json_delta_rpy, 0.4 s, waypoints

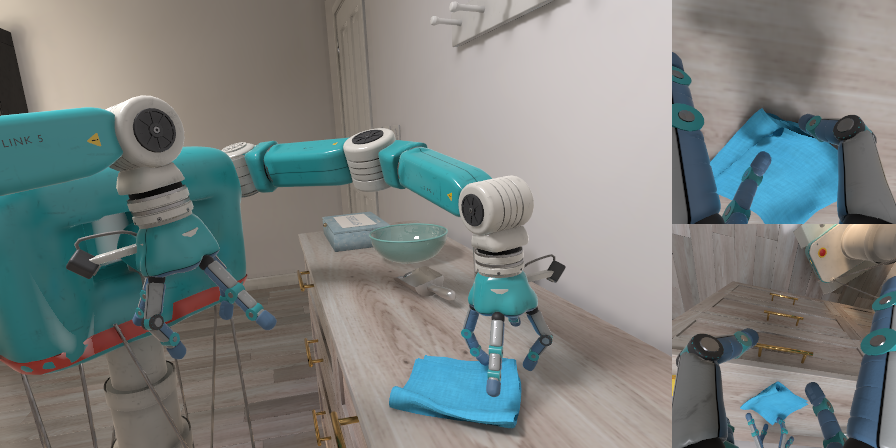R 384 -108 1018, 8 12 -99, -21 97 10, 64, tips 0 -39 123, 95 0 110, 0 39 123, -90 0 114. L 625 189 894, 5 2 -100, 99 13 5, 40, tips 0 27 123, 96 0 108, 0 -27 123, -96 0 109. Camera 788 -381 1215, -59 78 -20, 80 59 -9

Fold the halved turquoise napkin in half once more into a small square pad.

{"right": {"position": {"x": 0.1, "y": 0.0, "z": 0.0}, "grip": 0.52, "thumb": {"thumb_x": 0.0, "thumb_y": -0.1, "thumb_z": 0.0}, "index": {"index_x": 1.7, "index_y": 0.0, "index_z": -1.7}, "middle": {"middle_x": 0.0, "middle_y": 0.8, "middle_z": -0.1}, "ring": {"ring_x": -4.1, "ring_y": 0.0, "ring_z": -3.6}}, "left": {"position": {"x": 0.0, "y": -0.5, "z": -7.8}, "rotation": {"roll": 0.0, "pitch": -0.1, "yaw": 0.0}, "thumb": {"thumb_x": 0.0, "thumb_y": -0.2, "thumb_z": -0.1}, "index": {"index_x": -0.4, "index_y": 0.0, "index_z": 0.6}, "middle": {"middle_x": 0.0, "middle_y": 0.3, "middle_z": 0.3}, "ring": {"ring_x": -0.2, "ring_y": 0.0, "ring_z": -0.1}}}
